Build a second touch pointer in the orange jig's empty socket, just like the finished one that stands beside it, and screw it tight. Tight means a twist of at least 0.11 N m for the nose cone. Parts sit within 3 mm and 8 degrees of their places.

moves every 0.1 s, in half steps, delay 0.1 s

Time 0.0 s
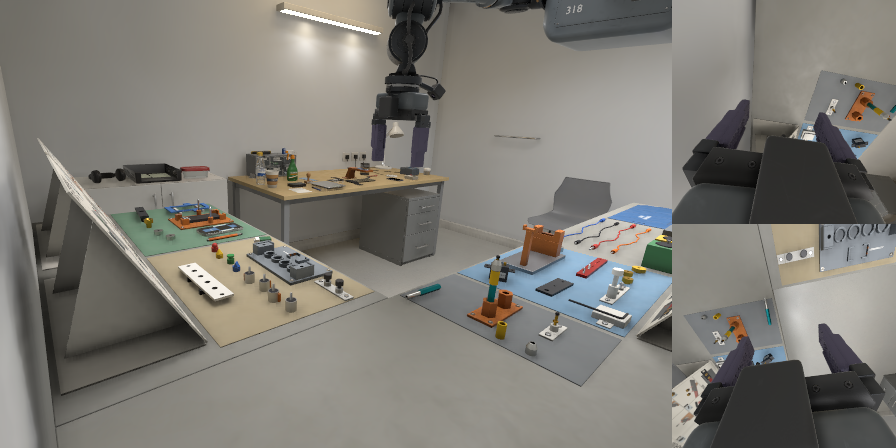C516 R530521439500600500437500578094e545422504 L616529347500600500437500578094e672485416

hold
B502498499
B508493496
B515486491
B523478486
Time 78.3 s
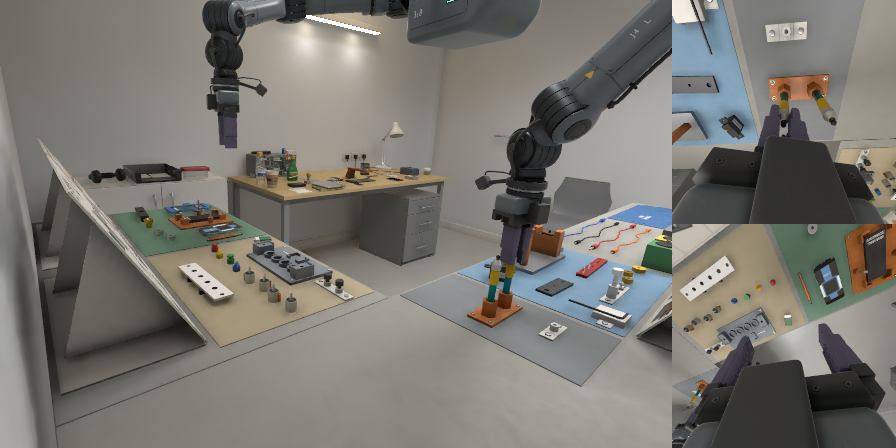C516 R430521495500600500460500592094e462422555 L588564420500600500408500460016e626437382

L499500503502514499500e460492482
L502500499502512499500e465490484
L502500499500508500500
hold
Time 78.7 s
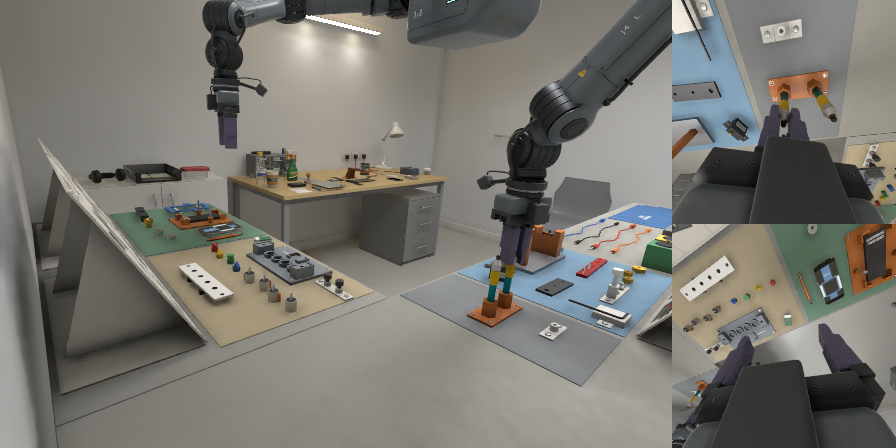C516 R430521496500600500460500592094e462422555 L588564420500600501406500467016e619435379

hold
L502500499500472500500
L502500499499446498520
L502500499499460498500
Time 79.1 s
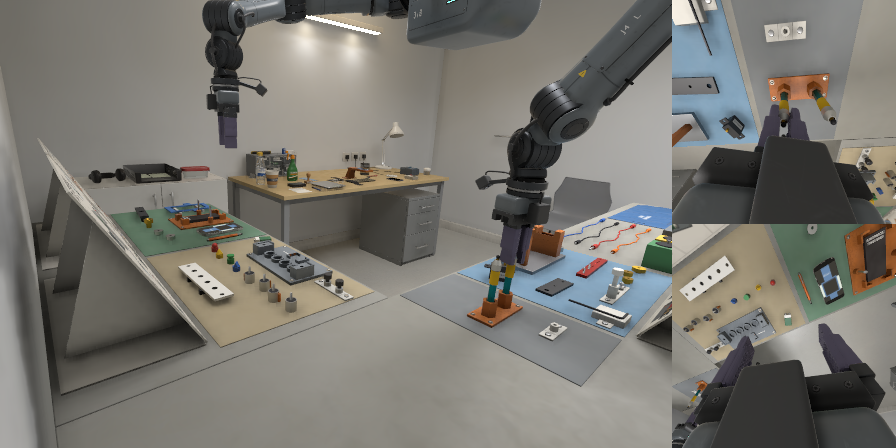C516 R430521496500600500460500592094e462422555 L588564420500600501411500454016e620435379

hold
L502500499500498500500
hold
L500500500
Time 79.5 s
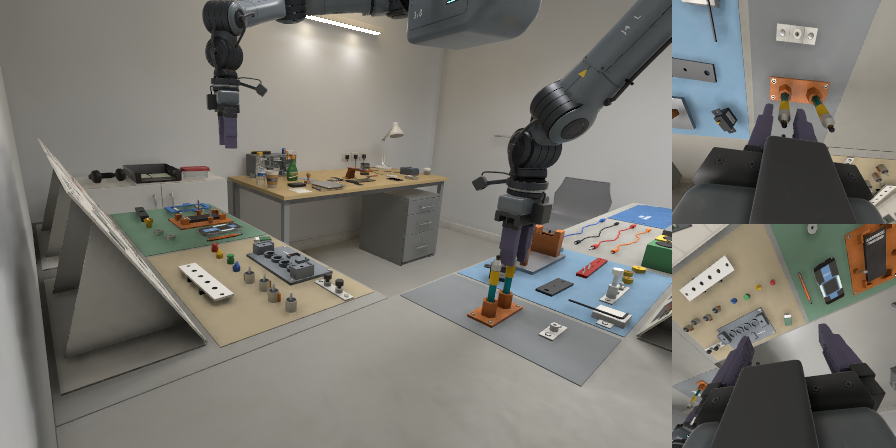C516 R430521496500600500460500592094e462422555 L588564420500600500417500444036e620435379

hold
hold
L498490501
L498474501
L498452501
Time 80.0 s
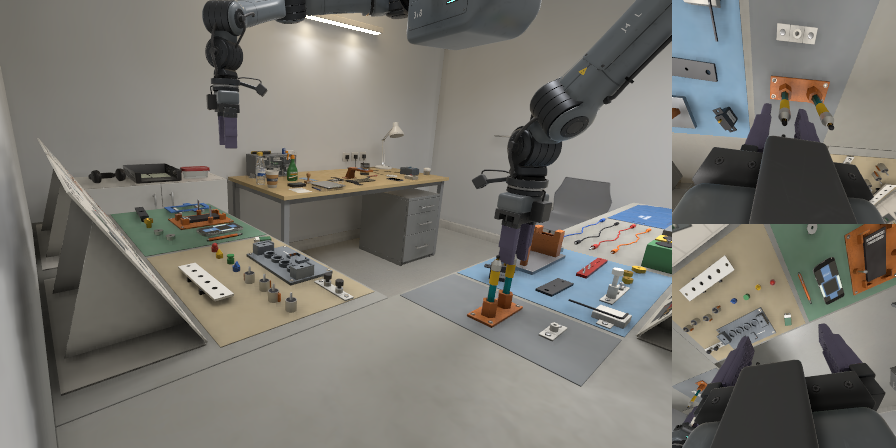C516 R430521496500600500460500592094e462422555 L588561420500600500417500444036e620433379

L498434501500500500517
L500426500
L500428500500500500534
L500446500
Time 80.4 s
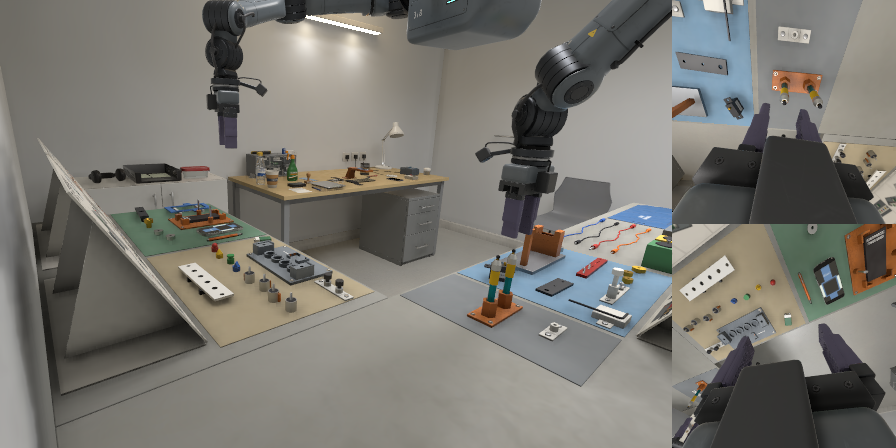C516 R430521495500600500460500592094e462422555 L588546420500600500417500444054e624422377

L500466500
hold
L500496500
hold
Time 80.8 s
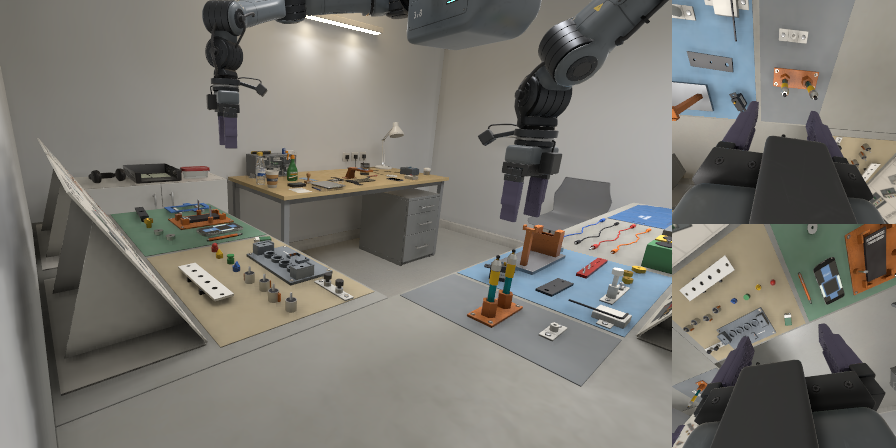C516 R430521496500600500460500592094e462422555 L588542420500600500417500444070e625418377

L500500500
hold
hold
hold
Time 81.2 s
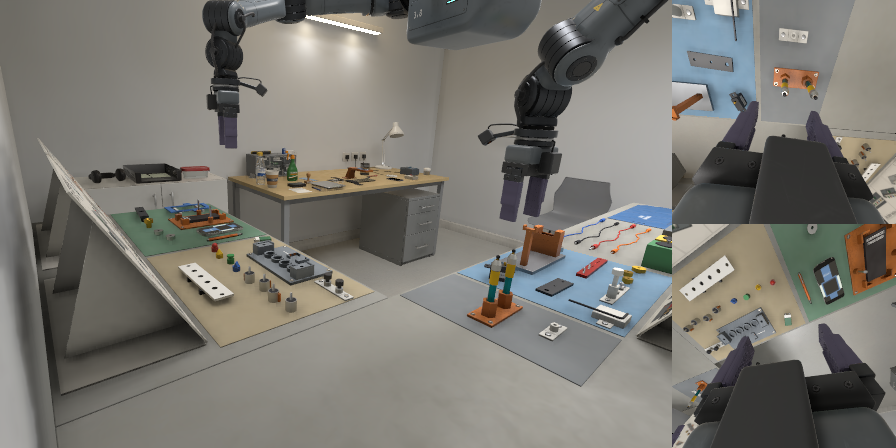C516 R430521496500600500460500592094e462422555 L588542420500600500417500444070e625418377

hold
hold
hold
hold
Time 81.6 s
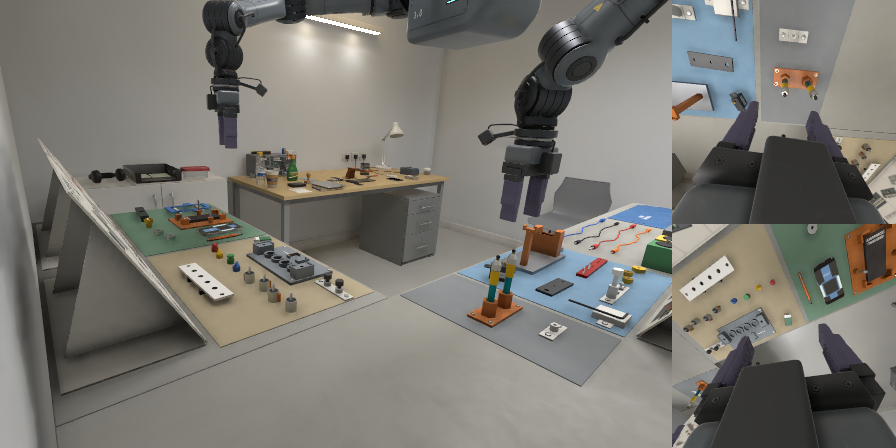C516 R430521496500600500460500592094e462422555 L588542420500600500417500444070e625418377

done
